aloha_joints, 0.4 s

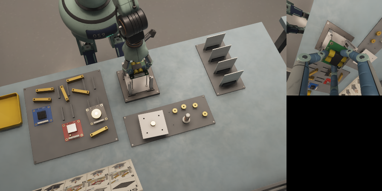R joints -12 8 123 -2 39 14, 375 81 135, 5 2 -100, 100 -1 5, 37, tips 0 -25 145, 23 13 146, -24 14 146. Torso joints 280. Base. Camera 934 -64 1136, -39 12 -91, 29 96 0
[-0.204, 0.144, 2.144, -0.032, 0.673, 0.238, 0.26, 0.000, -0.025, 0.145, 0.023, 0.013, 0.146, -0.024, 0.014, 0.146, 0.280, 0.000, 0.000, 0.000]

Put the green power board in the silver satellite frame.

[-0.199, 0.236, 2.176, -0.036, 0.549, 0.238, 0.16, 0.000, -0.017, 0.142, 0.003, 0.007, 0.138, -0.006, 0.008, 0.139, 0.280, 0.000, 0.000, 0.000]
